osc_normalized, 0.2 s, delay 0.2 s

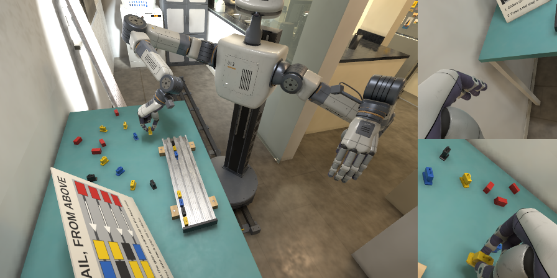R 495 -220 87, 1 0 -100, 73 -68 1, 0, tips 15 36 124, 16 58 125, 7 44 65, -10 41 57, -21 40 52. L 407 463 240, 0 0 -100, -100 0 0, 96, tips 15 12 123, 21 -106 124, 4 -106 125, -13 -107 122, -28 -104 102. Base. Camera 973 347 663, -66 -37 -66, -54 84 7

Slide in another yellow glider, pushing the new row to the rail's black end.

[-0.129, 0.070, -0.089, 0.000, 0.000, 0.000, 1.00, 0.006, 0.000, 0.005, 0.000, 0.000, 0.000, 0.000, 0.007, -0.003, -0.006, 0.005, -0.003, -0.003, 0.008, -0.007, 0.000, 0.000, 0.000, 0.000, 0.000, 0.000, -1.00, 0.000, 0.000, 0.000, 0.000, 0.000, 0.000, 0.000, 0.000, 0.000, 0.000, 0.000, 0.000, 0.000, 0.000, 0.000, 0.000, 0.000, 0.000]
